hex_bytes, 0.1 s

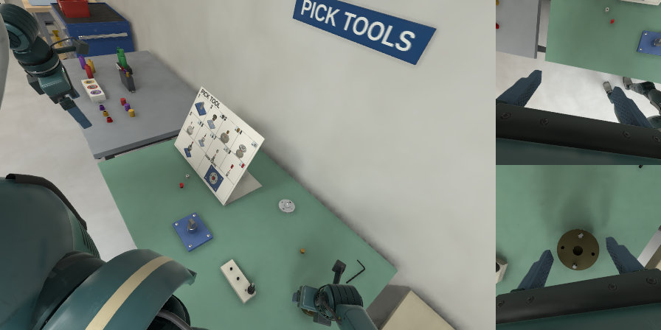R 256 703 228, 6 96 29, 97 1 -22, 84. L -396 368 560, 9 95 28, 57 19 -80, 110. Base. Camera 747, 8 68 73, 99 -11 0

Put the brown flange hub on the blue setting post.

7FC7FF8108008008003C8800800800800800800000800800800
